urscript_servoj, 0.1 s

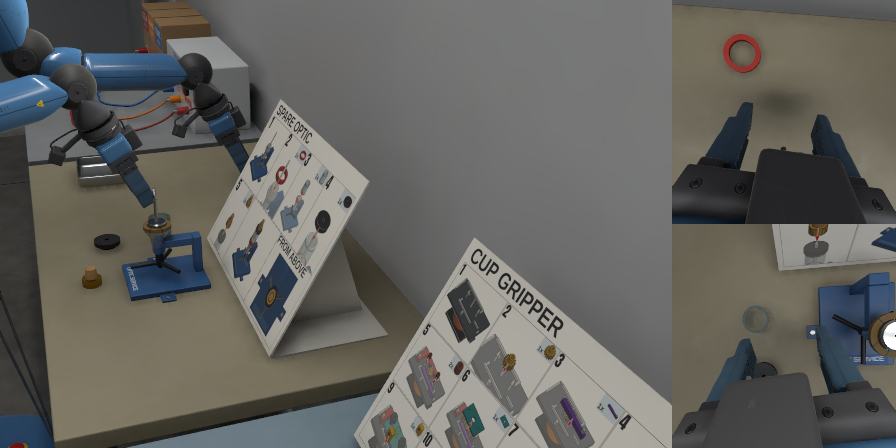R joints -38 6 94 0 -75 0, 469 84 124, 34 26 -90, 61 -80 0, 66. L joints 23 12 76 0 -63 0, 562 418 62, 39 16 -91, 39 -92 0, 64. Torso joints 845. Base. Camera 1040 -1197 702, -15 89 -42, 98 17 2
servoj([-0.6559, 0.1096, 1.6481, 0.0010, -1.3124, 0.0057]) # right
rq_move(77) # right
servoj([0.3982, 0.2106, 1.3274, 0.0009, -1.1004, -0.0030]) # left
rq_move(81) # left
set_torso([0.845])
set_base([0.000, 0.000, 0.0000])

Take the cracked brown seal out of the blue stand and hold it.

servoj([-0.5783, 0.0520, 1.7890, 0.0004, -1.3962, 0.0066]) # right
servoj([0.3985, 0.2117, 1.3252, 0.0006, -1.0996, -0.0029]) # left
